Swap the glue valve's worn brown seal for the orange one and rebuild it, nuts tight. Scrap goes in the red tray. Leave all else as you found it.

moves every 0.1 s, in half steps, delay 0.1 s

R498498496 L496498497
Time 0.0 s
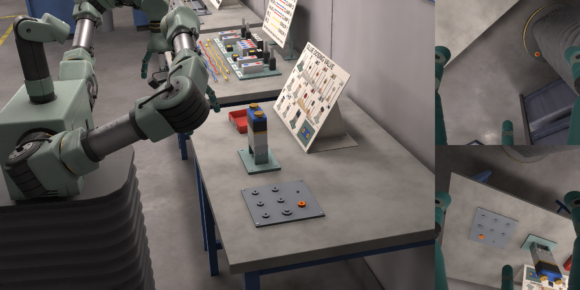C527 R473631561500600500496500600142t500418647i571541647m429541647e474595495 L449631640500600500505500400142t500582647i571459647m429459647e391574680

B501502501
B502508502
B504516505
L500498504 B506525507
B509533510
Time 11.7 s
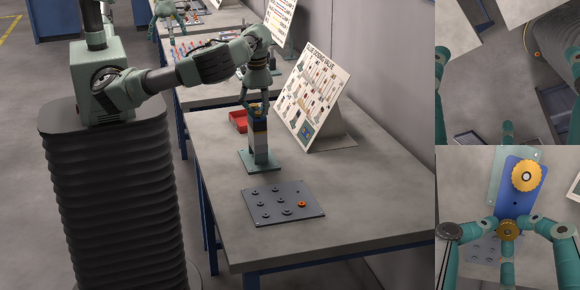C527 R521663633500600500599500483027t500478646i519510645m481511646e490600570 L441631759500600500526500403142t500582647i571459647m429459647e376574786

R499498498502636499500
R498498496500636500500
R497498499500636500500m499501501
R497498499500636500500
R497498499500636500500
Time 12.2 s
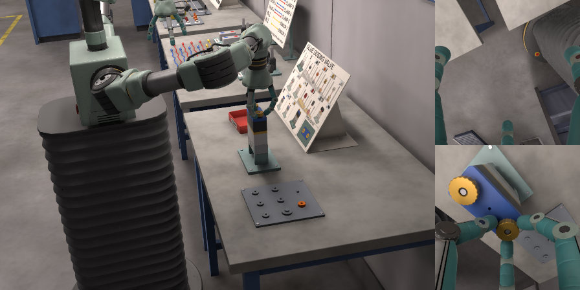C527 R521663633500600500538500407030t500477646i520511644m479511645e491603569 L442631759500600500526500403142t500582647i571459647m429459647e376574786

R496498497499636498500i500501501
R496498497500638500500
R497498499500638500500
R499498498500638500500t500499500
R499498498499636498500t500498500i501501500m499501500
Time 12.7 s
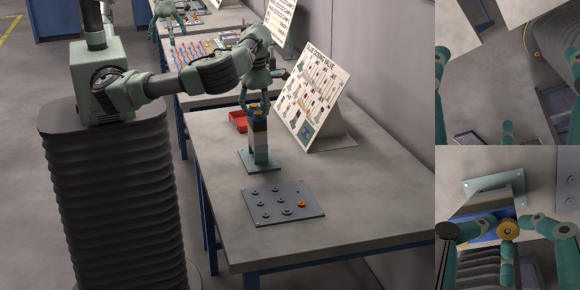C527 R520663633500600500440500420031t500477646i520512645m478512646e492606569 L441631759500600500526500403142t500582647i571459647m429459647e376574786

R499498498500636500500i502501500
R497498499500636500500t500498501i502501501
R497498499500636500500t500498501i502501501m499501500
R497498499500636500500
R497498499500636500500
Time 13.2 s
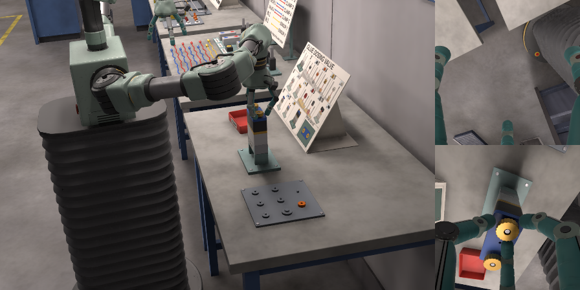C527 R521663633500600500401500510036t500474646i522513646m478513646e493610569 L441631759500600500526500403142t500582647i571459647m429459647e376574786

R497498499500636500500
R499498498500636500500
R499498498500636500500
R497498499500636500500
R497498499500636500500
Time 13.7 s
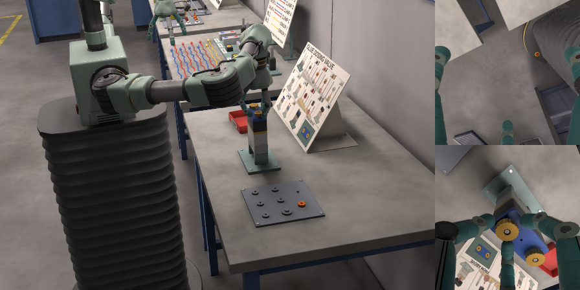C527 R521663633500600500457500590037t500473646i523513646m477513646e494615569 L441631759500600500526500403142t500582647i571459647m429459647e376574786

R497498499500636500500
R499498498500630500500
R499498498500592500500
hold
hold
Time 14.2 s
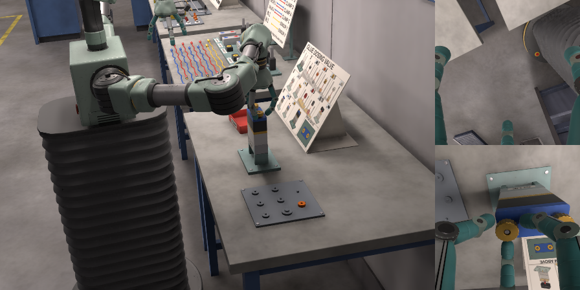C527 R521663633500600500550500587037t500473646i523513646m477513646e495621570 L441631759500600500526500403142t500582647i571459647m429459647e376574786

hold
R497498499500500500500
hold
Rt500504500i497498500m503498500
Rt500505500i496498500
R497496499500498500500t500505500i496498500m503498500
R497496499500492500500t500503500i497498500m503498500
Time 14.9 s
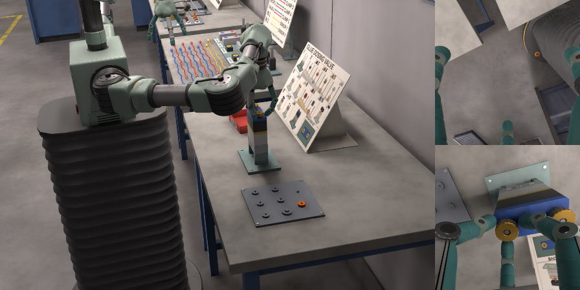C527 R521663633500600500555500584032t500477647i521512646m479512646e495621570 L442631759500600500526500403142t500582647i571459647m429459647e376574786

R497496499500486500500t500502499i498499499m502499499
R499498498500470500500t500508497i491495496m509495496
R499498498500452500500t500513494i484491492m516491492
R499498498502420499500
R499496498502394499500i486491492
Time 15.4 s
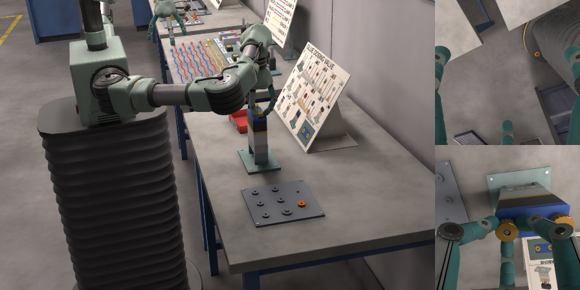C527 R521663633499600500541501591024t500480646i517510646m482510645e495620570 L442631759500600500526500403142t500582647i571459647m429459647e376574786

R499496498500374500500m514493493
R497496499500368500500
R497496499500366500500t500513494i484490491m516491492
R497496499502366499500t500516492i482489489m518490490
R497496499500366500500t500517491i480488487m520489488
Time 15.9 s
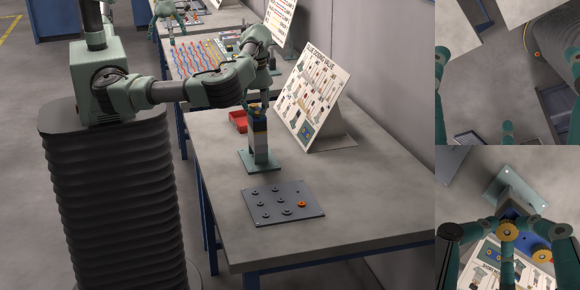C527 R521663633500600500455500589023t500480646i517510645m482510645e494615569 L441631759500600500526500403142t500582647i571459647m429459647e376574786

R497496499500366500500
R498496501500366500500
R498496501500368500500
R498496501502368499500
R497496499502366499500
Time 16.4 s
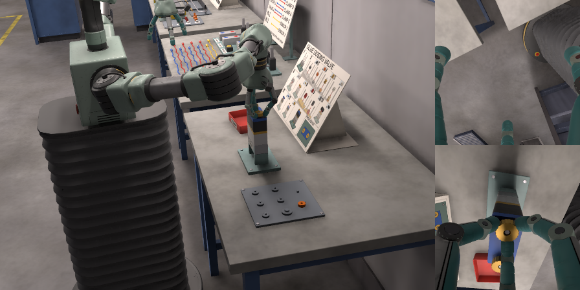C527 R521663633500600500400500510023t500480645i516510645m483510645e493610569 L442631759500600500526500403142t500582647i571459647m429459647e376574786

R497496499500366500500
R497496499500366500500
R498496501500366500500
R496496500500366500500
R496496500500366500500
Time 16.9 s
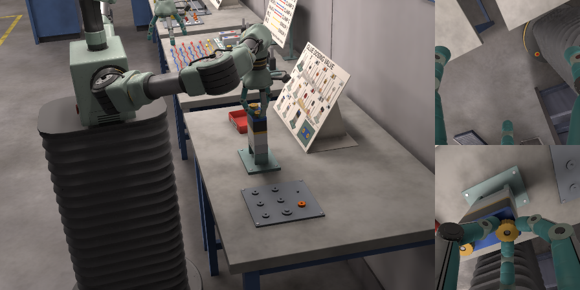C527 R521663633500600500439500421023t500481645i516510645m483510645e492606569 L442631759500600500526500403142t500582647i571459647m429459647e376574786

R496496500500366500500
R497496499500366500500
R497496499500366500500
R497496499500366500500
R497496499500368500500
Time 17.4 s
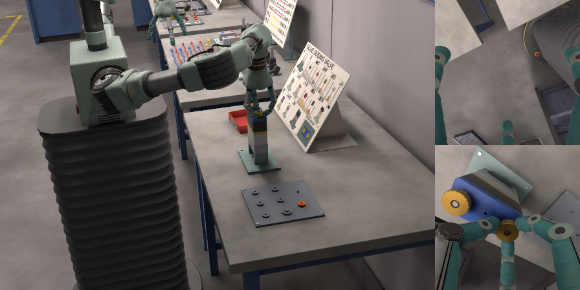C527 R521663633500600500534500406023t500481645i517510645m483510645e491603569 L442631759500600500526500403142t500582647i571459647m429459647e376574786

R497496499501368502500
R497496499501366502500
R497496499500366500500
R497496499500374500500
R497496499500410500500
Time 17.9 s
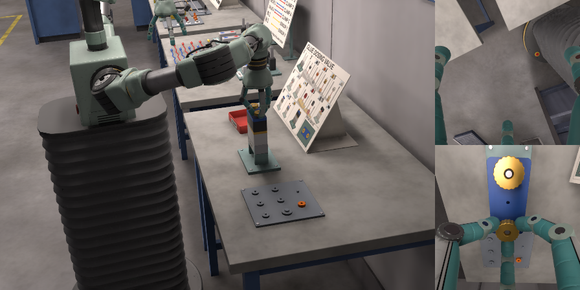C527 R521663633500600500598500478023t500481645i516510645m483510645e490600570 L442631759500600500526500403142t500582647i571459647m429459647e376574786

hold
Rt500514494i483489490m517490491
Rt500510496i487491493m513492493
hold
Rt500508497i490493495m510494495
R496496497500506500500t500503499i496498499m504498499
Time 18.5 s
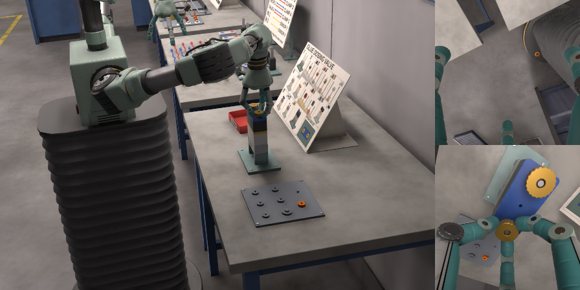C527 R521663633500600500599500517023t500480646i517509645m482510645e490599570 L442631759500600500526500403142t500582647i571459647m429459647e376574786

R496496497500518500500t500500499i500501500m500501500
R496496497502556499500t500498500i502501500m499501500
R497498499500596500500t500497499i502502499m497501499
R497498499500626500500t500497500
R499500498500636500500i501501500
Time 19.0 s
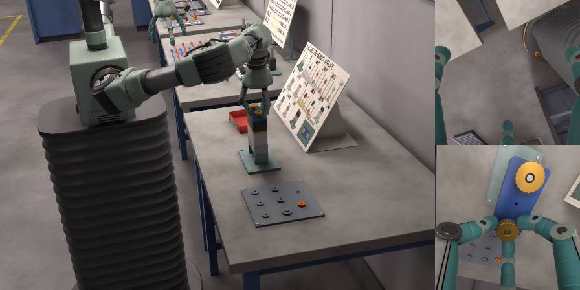C527 R521662633500600500599500490029t500478646i519511646m480512646e490599570 L441631759500600500526500403142t500582647i571459647m429459647e376574786

R499498498499638498500
R498498496500638500500t500499501i502501501m499501501
R497498499500638500500t500498501i503501501
R497498499500638500500m498501502
R497498499500638500500t500498500m499501501
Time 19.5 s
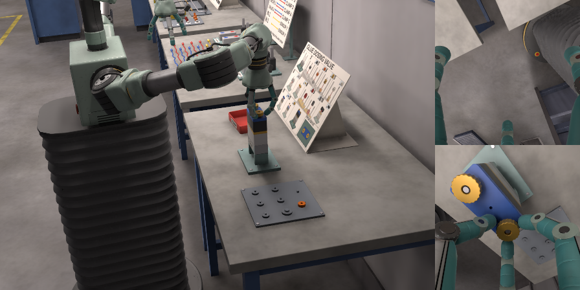C527 R521663633500600500542500409034t500475646i521512646m478513646e491603569 L442631759500600500526500403142t500582647i571459647m429459647e376574786

R499498498499638498500i501501500
R498498496499638498500
R499498498500638500500
R496498497500638500500m499500500
R497496499500638500500
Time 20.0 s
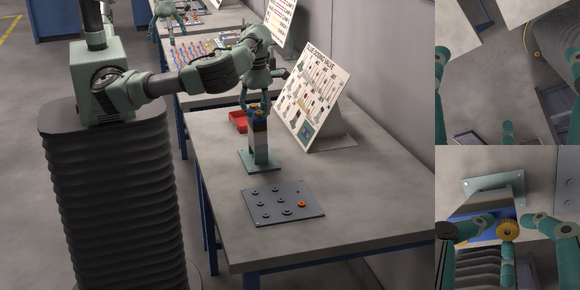C527 R521663633500600500443500418037t500473646i523513646m477514647e492606569 L441631759500600500526500403142t500582647i571459647m429459647e376574786

R497498499500638500500
R499498498500638500500
R499498498500638500500
R499498498500638500500
R497498499500638500500
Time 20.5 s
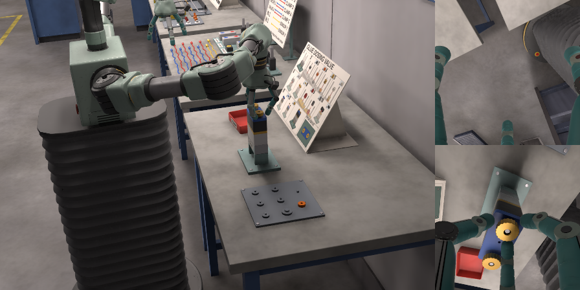C527 R521663633500600500400500507038t500473646i523513646m476514647e493610569 L441631759500600500526500403142t500582647i571459647m429459647e376574786

R497498499500638500500
R497498499500638500500
R497498499500638500500
R497498499500638500500
R497498499500638500500
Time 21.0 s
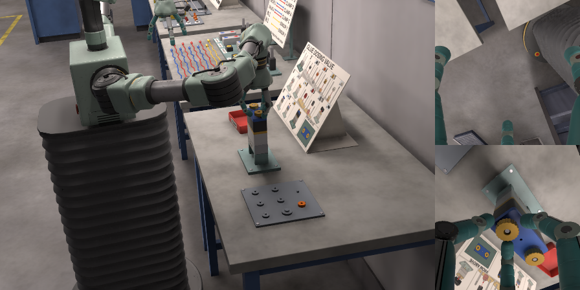C527 R521663633500600500456500590038t500473646i523513646m476514647e494615569 L441631759500600500526500403142t500582647i571459647m429459647e376574786

R497498499500638500500
R497498499500630500500
R499498498500592500500
R499498498500548500500
hold
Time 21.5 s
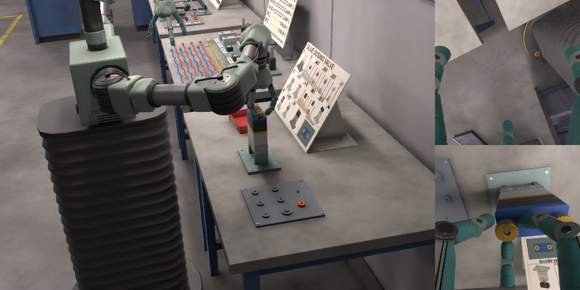C527 R521663633500600500549500587038t500473646i523513646m476514647e495620570 L442631759500600500526500403142t500582647i571459647m429459647e376574786

hold
hold
Rt500504500i497498500m504498500
R497498499500498500500t500505500
R497498499500492500500i496498500m505497500
R497498499500484500500t500504500i496498500m504498500
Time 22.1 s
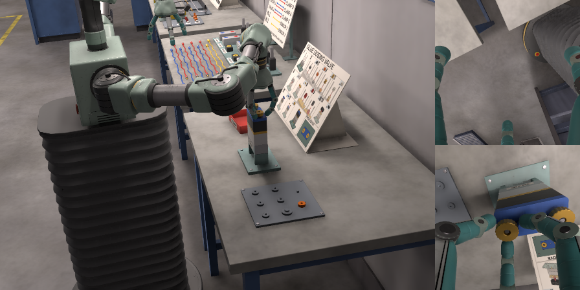C527 R521663633500600500554500584033t500476646i521512646m479512647e495621570 L441631759500600500526500403142t500582647i571459647m429459647e376574786

R499496498500470500500t500503499i497498499m504498498
R499496498500452500500t500509496i489494495m512493494
R499496498500422500500t500510496i488493494m514492493
R497496499500394500500t500511495i487492493m515492493
R497496499500374500500t500512495i486491492m515492492
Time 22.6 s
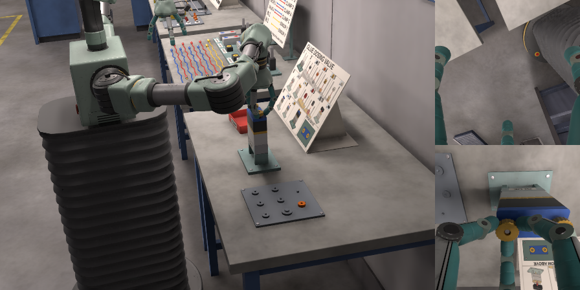C527 R521663633500600500530500596024t500479646i517510646m482510646e495619570 L442631759500600500526500403142t500582647i571459647m429459647e376574786

R497496499500368500500
R497496499500366500500t500514494i484490491m517491491
R497496499500366500500t500515493i482489490m520490489
R497496499500366500500t500517492i480487488m522489487
R497496499500366500500
